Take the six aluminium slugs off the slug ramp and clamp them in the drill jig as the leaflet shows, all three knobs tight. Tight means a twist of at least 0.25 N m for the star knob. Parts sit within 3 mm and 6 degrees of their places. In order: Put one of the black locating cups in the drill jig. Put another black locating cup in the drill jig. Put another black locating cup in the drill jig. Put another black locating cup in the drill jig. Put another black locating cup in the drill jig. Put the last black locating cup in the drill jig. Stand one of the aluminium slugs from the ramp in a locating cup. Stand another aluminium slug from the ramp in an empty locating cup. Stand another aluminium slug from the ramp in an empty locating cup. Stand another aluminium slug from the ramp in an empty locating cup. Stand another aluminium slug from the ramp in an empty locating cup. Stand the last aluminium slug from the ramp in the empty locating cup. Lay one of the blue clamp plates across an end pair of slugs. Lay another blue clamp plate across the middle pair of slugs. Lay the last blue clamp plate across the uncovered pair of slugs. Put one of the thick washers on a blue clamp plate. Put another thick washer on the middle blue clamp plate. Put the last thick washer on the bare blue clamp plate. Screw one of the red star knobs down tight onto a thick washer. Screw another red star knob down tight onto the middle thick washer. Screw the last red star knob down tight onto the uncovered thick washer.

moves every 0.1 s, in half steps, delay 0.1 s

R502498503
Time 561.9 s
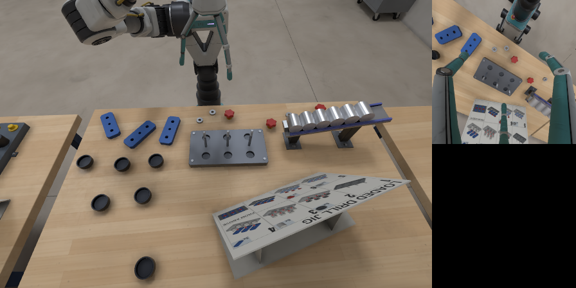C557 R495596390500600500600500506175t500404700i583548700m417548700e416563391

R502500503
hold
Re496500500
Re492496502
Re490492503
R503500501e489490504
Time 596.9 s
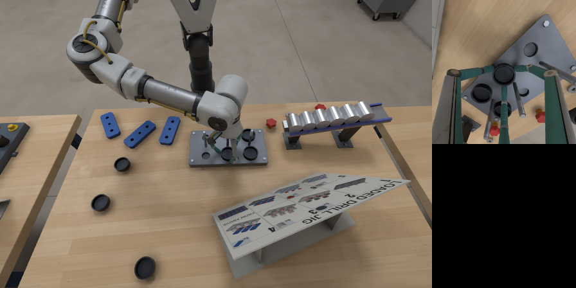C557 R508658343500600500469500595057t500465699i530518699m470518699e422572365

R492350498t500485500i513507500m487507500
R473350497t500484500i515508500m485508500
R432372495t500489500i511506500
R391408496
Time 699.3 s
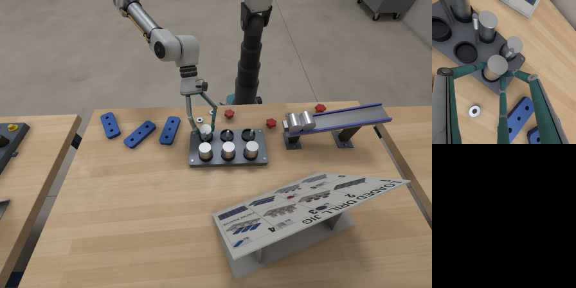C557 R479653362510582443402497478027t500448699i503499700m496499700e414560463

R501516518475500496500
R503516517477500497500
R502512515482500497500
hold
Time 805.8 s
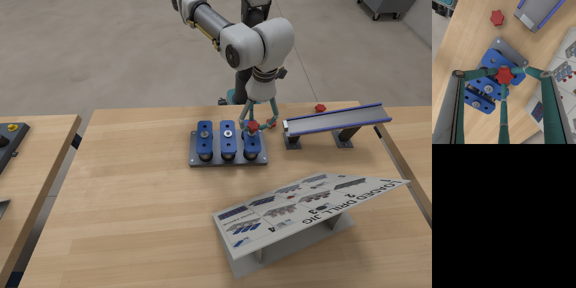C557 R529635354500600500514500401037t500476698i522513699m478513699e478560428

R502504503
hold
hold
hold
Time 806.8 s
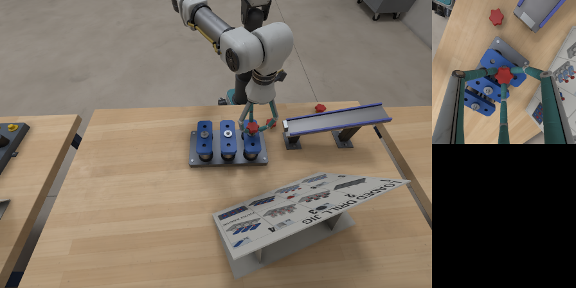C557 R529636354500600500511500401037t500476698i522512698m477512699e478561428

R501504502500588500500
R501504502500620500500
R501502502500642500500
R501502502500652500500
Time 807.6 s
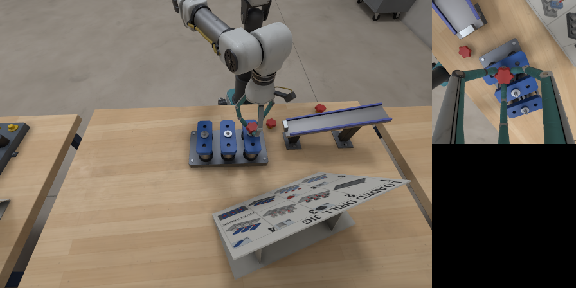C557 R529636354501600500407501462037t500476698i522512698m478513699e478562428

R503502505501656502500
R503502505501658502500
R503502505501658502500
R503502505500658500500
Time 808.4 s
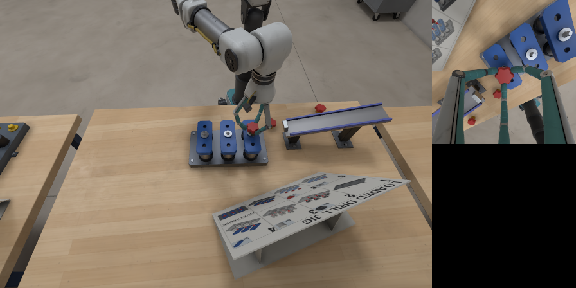C557 R529636354501600499462501593037t500476699i523511698m479513698e478563428

R503502505501658502500
R504502507500658500500
R504502507500656500500
R503502505500656500500
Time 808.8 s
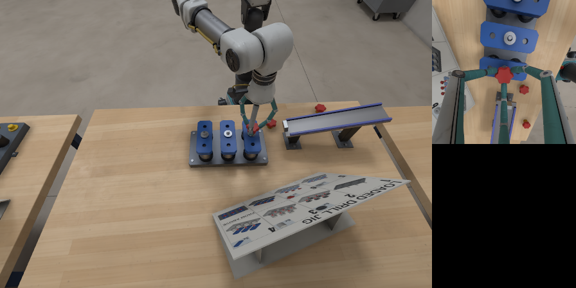C557 R529636354500600500553501585037t500475699i522511699m478512698e478563428

R503502505500656500500i475490492m522486492
R503502505500658500500
R503502505500658500500
R502502503500658500500
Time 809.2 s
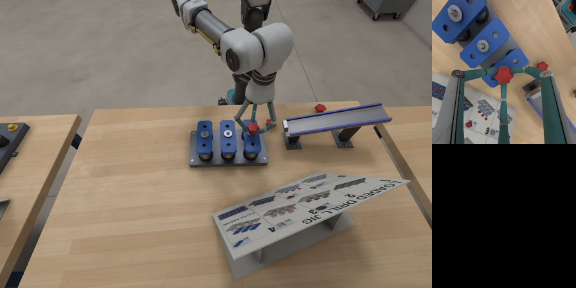C557 R529636354499600500598501517037t500475698i522512699m478512698e478564428

R502502503500656500500e504502500
R502502503500648500500
R502500503500610500500
R502500503500566500500
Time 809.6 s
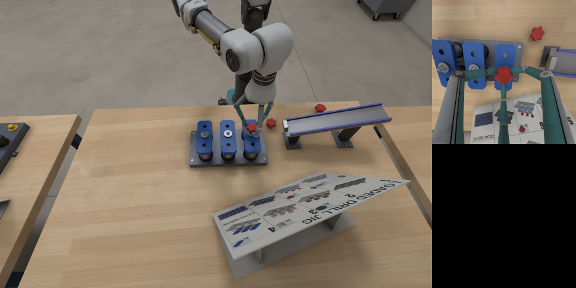C557 R529636354500600500580500440037t500475698i521512699m477512699e478564428

Ri477488491m524486491
hold
hold
R502500503
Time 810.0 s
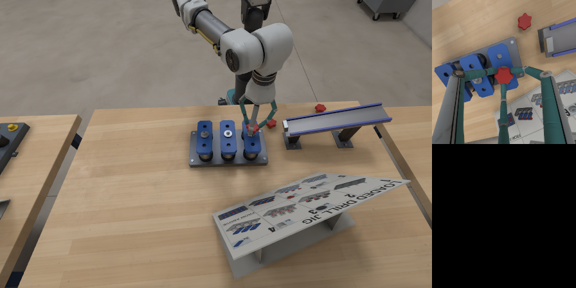C557 R529636354500600500567501426037t500475698i522512698m478512699e478564428

Rt500514496i482491494m518489494
R504496502500496500500t500505499i494497499m506496499
R504492502500490500500t500499500i501500500m499500500
R504492502500470500500t500499500i501501500m499501500
R504494502500448500500t500499500i501501500m499501500
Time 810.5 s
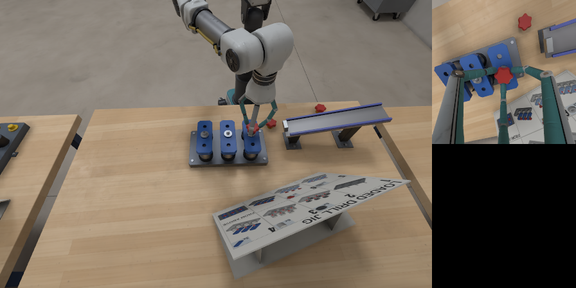C557 R529636354500600501570501429041t500473699i523513699m475512699e479564428

R502494503500410500500t500499500i502501500m499501500
R500496504500378500500t500495500i505503500m496503500
R500498504500354500500t500494500i505503500m496504500
R499498503500344500500t500495500
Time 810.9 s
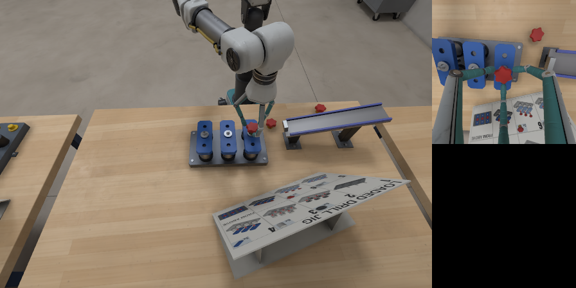C557 R529636354500600500597500477052t500467699i527516699m472515699e478563428

R501498502500340500500t500498500
R501496502500340500500t500500501i501501501
R502496503500338500500
R502496503500338500500
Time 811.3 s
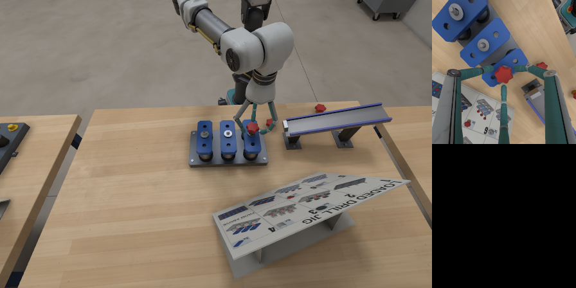C557 R529636354500600500581500558055t500466700i529517700m470517699e478563428

R500498504500338500500
R500498504500340500500
R502498503500340500500
R502496503499340498500
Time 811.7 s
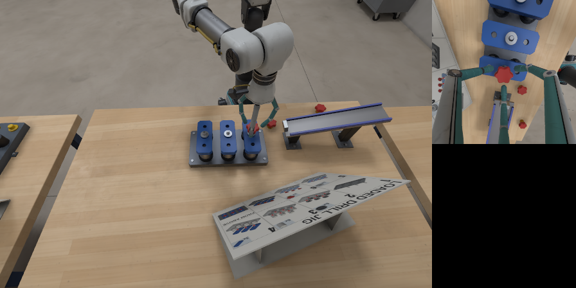C557 R529636354500600500519500598055t500466700i529517700m470517699e478562428

R501496502499338498500
R501496502499338498500
R501496502498338501500
R502496503498338501500
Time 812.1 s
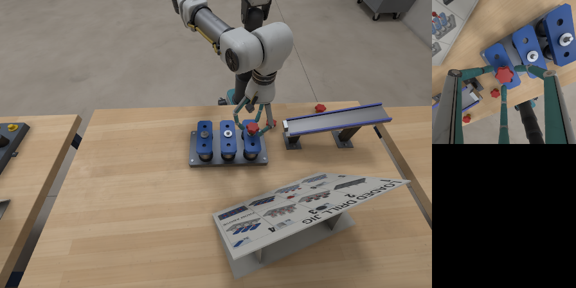C557 R529636354500600500429500571055t500466700i529517700m470517699e478562428

R502496503500338500500
R500496504500338500500
R500496504500340500500
R500496504500340500500
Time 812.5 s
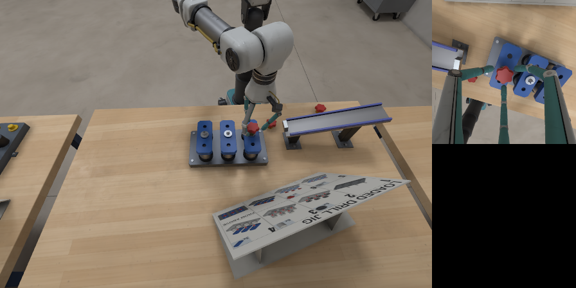C557 R529636354500600500400500492055t500466700i529517700m470517699e478561428

R500498504500338500500
R500498504500338500500
R502498503500338500500
R502496503500338500500
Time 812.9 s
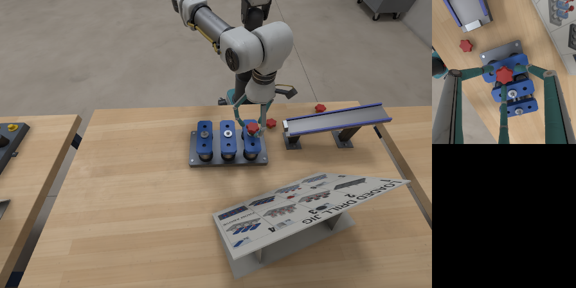C557 R529636354500600500442500419055t500466700i529517700m470517699e478561428

R502496503500338500500
R502496503500346500500
R502498503500388500500
R502498503500434500500
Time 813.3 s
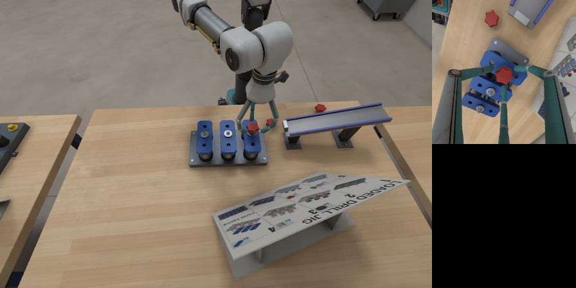C557 R529636354500600500519500402055t500466700i529517700m470517699e478561428

hold
hold
hold
hold
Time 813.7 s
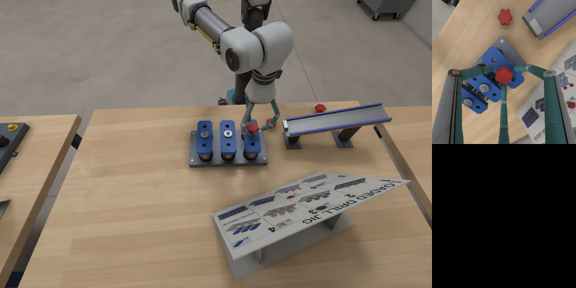C557 R529636354500600501531500405055t500466700i529517700m470517699e478561428

R501496502500518500500t500504500i497498500m502499501
R502496503500540500500t500509500i492495500m507496501
R502496503500580500500t500512500i490494500m510494500
R502498503500616500500t500505499i495497499m506497499
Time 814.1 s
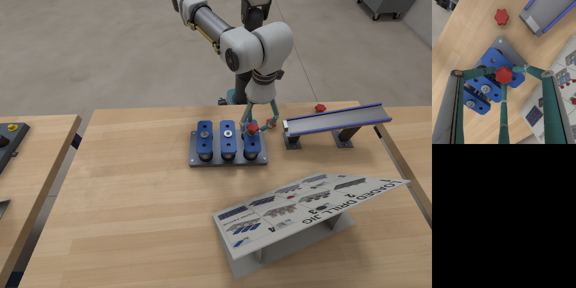C557 R529636354500600501514501401042t500473700i524513700m475515700e478561428

R502498503500644500500t500511496i486493495m514491495
R502498503500656500500t500518494i476487491m523485491
R502498503500662500500t500521493i473486490m526483490
R500496504500664500500t500520494
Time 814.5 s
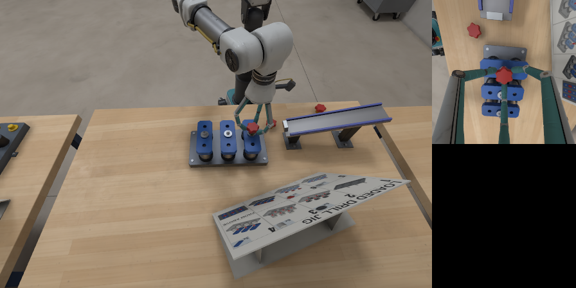C557 R529636354501600500440501420040t500475699i523513699m477515700e478561428

R500496504500664500500t500519494
R502496503500664500500m525482490
R502496503500664500500
R503496505500664500500
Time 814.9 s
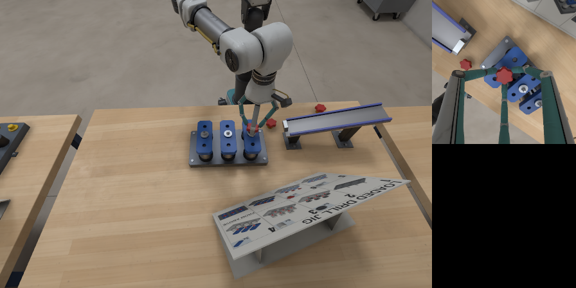C557 R529636354501600500401501484040t500475699i523513699m477515699e478562428

R503496505500664500500
R501496506500664500500
R503496505500664500500
R503496505500664500500i472487490m523482491
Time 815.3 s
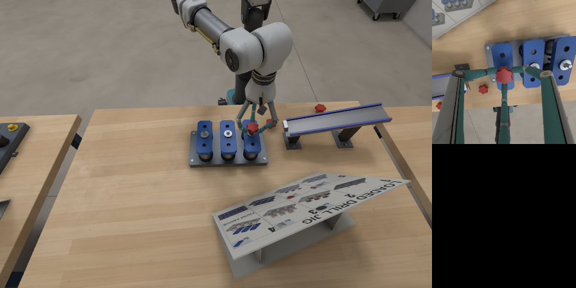C557 R529636354500600499433501574040t500474699i523512699m477514699e477562428

R503496505500664500500
R504496507500664500500
R504496507500662500500
R506496506500662500500
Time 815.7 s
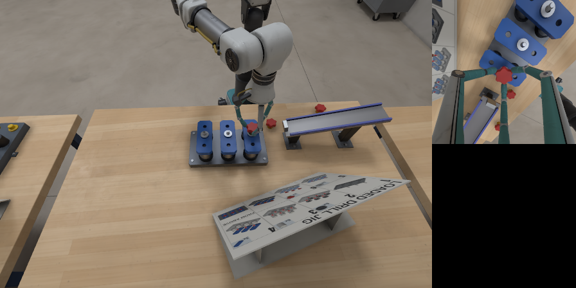C557 R529636354500600499514501599040t500474699i522512699m476513699e478563428

R505496504500662500500
R505496504500664500500i474488490
R506496503500664500500
R506496503500664500500
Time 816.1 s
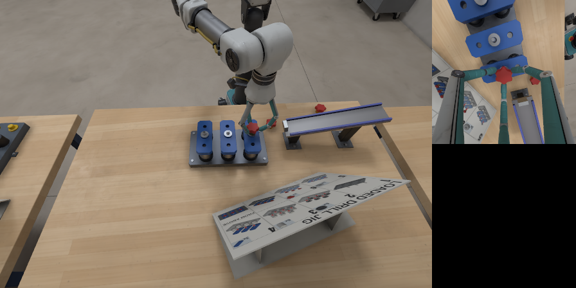C557 R529636354499600500585501553039t500474699i522513699m476513699e478563428

R505496501500664500500
R504496502500664500500e503498501
R504496502500664500500
R504496502500656500500
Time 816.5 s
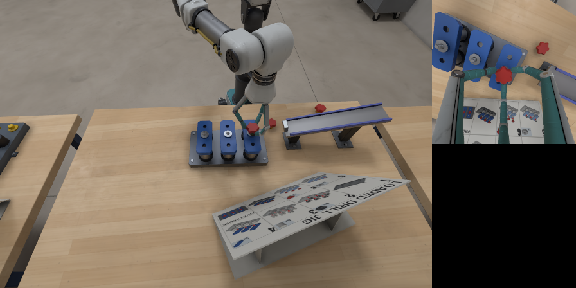C557 R529636354500600501595501468039t500474699i522513699m476513699e478563428

R504496502500616500500
hold
hold
hold
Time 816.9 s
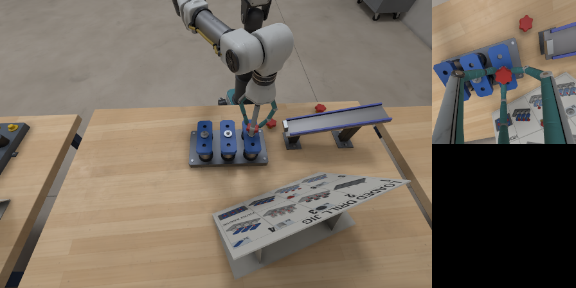C557 R529636354500600501569501427039t500474699i522513699m476513699e479564428

hold
hold
R502496503498498501500t500515496i481490494m520488494
R503496501498492501500t500505499i494497498m507496498
R503496501500472500500t500499500i501500500m499500500
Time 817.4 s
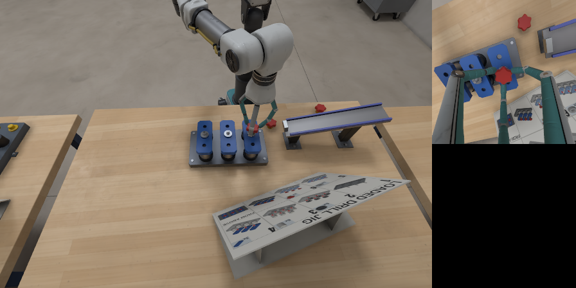C557 R529636354500600501568501427040t500474699i522513699m475513699e478564428

R501496502500448500500t500499500i501501500m499501500
R501494502500410500500t500499500i501501500m499502500
R500494504500378500500t500499500i502501500m499502500
R500496504500356500500t500497500i505502500m497502500
